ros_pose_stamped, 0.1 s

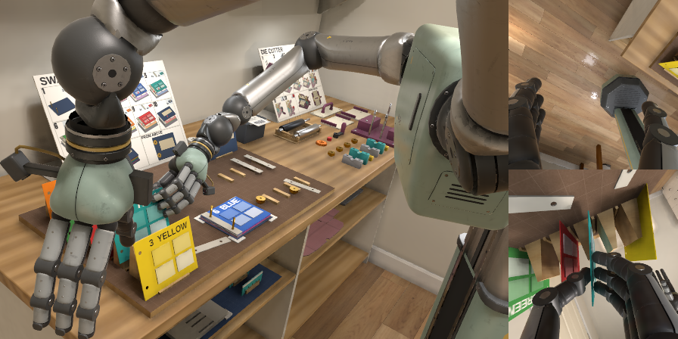R 567 -18 110, 26 86 -44, -84 42 33, 0, tips 0 -9 144, 23 7 146, 0 7 146, -23 5 146. L 495 404 268, 0 0 -100, 0 -100 0, 126, tips 0 76 145, 23 -74 147, 0 -74 147, -23 -74 147. Base. Camera 307 787 610, 9 -90 -43, -98 -16 14
right_pose: {position: {x: 0.5665, y: -0.0178, z: 0.1095}, orientation: {x: -0.369, y: 0.765, z: 0.389, w: 0.357}}
right_gripper: {position: 0.0000}
right_thumb: {thumb_x: 0.0000, thumb_y: -0.0089, thumb_z: 0.1442}
right_index: {index_x: 0.0230, index_y: 0.0075, index_z: 0.1462}
right_middle: {middle_x: 0.0000, middle_y: 0.0073, middle_z: 0.1462}
right_ring: {ring_x: -0.0230, ring_y: 0.0053, ring_z: 0.1460}
left_pose: {position: {x: 0.4948, y: 0.4040, z: 0.2683}, orientation: {x: 1.000, y: 0.000, z: -0.001, w: 0.001}}
left_gripper: {position: 0.1261}
left_thumb: {thumb_x: 0.0000, thumb_y: 0.0757, thumb_z: 0.1449}
left_index: {index_x: 0.0230, index_y: -0.0741, index_z: 0.1465}
left_middle: {middle_x: 0.0000, middle_y: -0.0741, middle_z: 0.1465}
left_ring: {ring_x: -0.0230, ring_y: -0.0741, ring_z: 0.1465}
base: {forward: 0.0000, left: 0.0000, turn_left: 0.000}

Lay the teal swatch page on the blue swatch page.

right_pose: {position: {x: 0.5503, y: -0.0654, z: 0.1288}, orientation: {x: -0.367, y: 0.767, z: 0.391, w: 0.353}}
right_thumb: {thumb_x: 0.0000, thumb_y: 0.0032, thumb_z: 0.1378}
right_index: {index_x: 0.0230, index_y: 0.0005, index_z: 0.1431}
right_middle: {middle_x: 0.0000, middle_y: 0.0002, middle_z: 0.1434}
right_ring: {ring_x: -0.0230, ring_y: -0.0011, ring_z: 0.1435}
left_pose: {position: {x: 0.4943, y: 0.4033, z: 0.2688}, orientation: {x: 1.000, y: 0.000, z: 0.000, w: 0.000}}
base: {forward: 0.0000, left: 0.0000, turn_left: 0.001}
